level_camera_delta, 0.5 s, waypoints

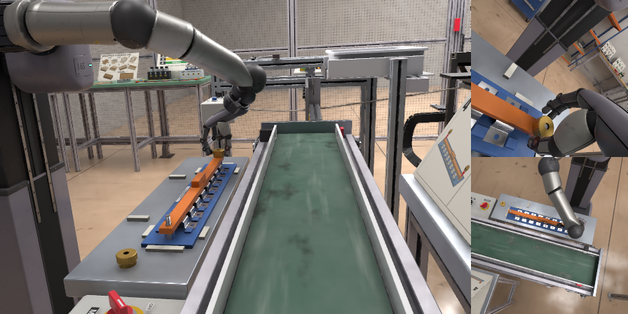R -58 251 983, 0 100 0, -88 0 48, 36, tips 13 15 105, 20 64 106, 6 64 105, -8 34 55. Base. Camera 1138, -1 26 96, 100 5 0

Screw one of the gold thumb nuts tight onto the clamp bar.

R502500503500500500499t500500500i500500500m500500500r500500499 B500500500
